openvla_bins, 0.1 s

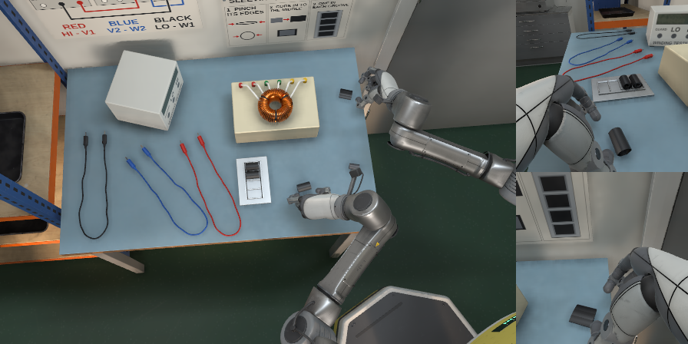R 296 -240 1474, -56 12 82, 23 -93 29, 27, tips 15 21 122, 16 81 123, 7 47 80, -11 43 71. L 136 57 1387, -12 -22 97, 97 -25 6, 28, tips 15 -20 122, 17 -81 124, 7 -47 80, -11 -43 71. Base. Camera 1382, -2 -30 -95

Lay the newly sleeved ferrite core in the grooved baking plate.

128 128 128 128 128 128 67 128 128 128 128 128 128 128 128 128 128 128 128 126 124 132 128 127 126 68 128 128 128 128 128 128 128 128 128 128 128 128 128 128 128
